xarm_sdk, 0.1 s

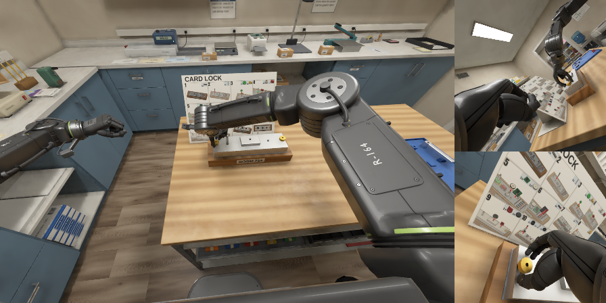R 602 1 96, 0 1 -100, 93 -37 -1, 34, tips 12 16 104, 20 63 105, 6 63 105, -8 34 53, -18 33 48. L 598 321 170, 29 -62 -73, -24 69 -68, 0, tips 29 -54 85, 17 -35 54, 4 -34 54, -8 -32 49, -19 -32 46. Base. Head -5 48. Camera 133 -4 553, 66 -6 -75, -9 -100 0
right.set_servo_cartesian([602.0, 1.5, 95.5, -179.6, -0.3, 68.3])
right.set_gripper_position(359)
right.move_thumb(12.0, 16.1, 104.4)
right.move_index(19.8, 62.7, 105.2)
right.move_middle(5.8, 62.7, 104.9)
right.move_ring(-8.0, 33.7, 53.0)
right.move_little(-18.1, 32.7, 47.8)
left.set_servo_cartesian([597.6, 320.9, 170.3, -136.9, 3.0, -157.9])
left.set_gripper_position(0)
left.move_thumb(29.4, -54.5, 85.5)
left.move_index(16.9, -34.7, 53.6)
left.move_middle(4.4, -34.0, 53.7)
left.move_ring(-8.2, -31.8, 49.2)
left.move_little(-18.7, -31.7, 46.0)
base.move(0.0, 0.0, 0.0)
head.move(-4.9, 48.0)

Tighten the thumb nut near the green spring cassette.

right.set_servo_cartesian([601.2, 1.8, 95.7, -179.6, -0.2, 76.8])
right.set_gripper_position(362)
right.move_thumb(12.1, 16.2, 104.5)
right.move_index(20.3, 62.3, 105.7)
right.move_middle(5.8, 63.2, 105.4)
right.move_ring(-8.0, 33.7, 55.0)
right.move_little(-18.1, 32.7, 49.8)
left.set_servo_cartesian([597.4, 320.9, 170.4, -137.0, 3.0, -157.9])
left.move_thumb(29.0, -55.2, 85.4)
left.move_index(16.9, -34.7, 53.4)
left.move_middle(4.4, -34.0, 53.6)
left.move_ring(-8.4, -32.0, 49.7)
left.move_little(-18.3, -31.2, 45.9)
base.move(0.0, 0.1, 0.0)
